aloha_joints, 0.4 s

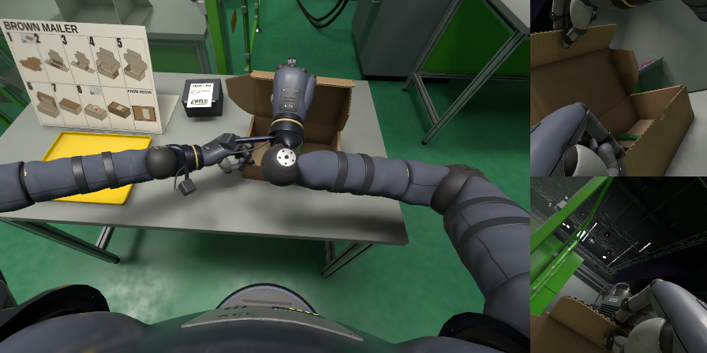R joints 57 20 -83 115 -42 -94 81, 568 -14 1067, 90 -7 -44, 43 -4 90, 0, tips 21 41 123, 24 53 125, 7 53 125, -10 43 56, -22 42 51. L joints 56 56 -90 110 8 3 69, 472 63 877, 13 -60 -79, -58 60 -55, 0, tips 21 -44 81, 17 -46 124, 6 -44 74, -10 -40 66, -22 -39 60. Torso joints 693. Camera 118 4 1389, 52 3 -85, 6 -100 0
[0.970, 0.986, -1.568, 1.926, 0.135, 0.061, 1.205, 0.00, 0.021, -0.044, 0.081, 0.017, -0.046, 0.124, 0.006, -0.044, 0.074, -0.010, -0.040, 0.066, -0.022, -0.039, 0.060, 0.991, 0.347, -1.444, 2.014, -0.739, -1.645, 1.409, 0.00, 0.021, 0.041, 0.123, 0.024, 0.053, 0.125, 0.007, 0.053, 0.125, -0.010, 0.043, 0.056, -0.022, 0.042, 0.051, 0.693]

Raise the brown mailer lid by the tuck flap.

[0.969, 0.984, -1.568, 1.926, 0.134, 0.060, 1.205, 0.00, 0.021, -0.044, 0.080, 0.017, -0.047, 0.124, 0.006, -0.044, 0.074, -0.010, -0.039, 0.067, -0.022, -0.039, 0.060, 1.024, 0.291, -1.288, 2.033, -0.449, -1.711, 1.260, 0.00, 0.022, 0.051, 0.119, 0.023, 0.049, 0.123, 0.006, 0.044, 0.120, -0.011, 0.043, 0.056, -0.022, 0.042, 0.051, 0.693]
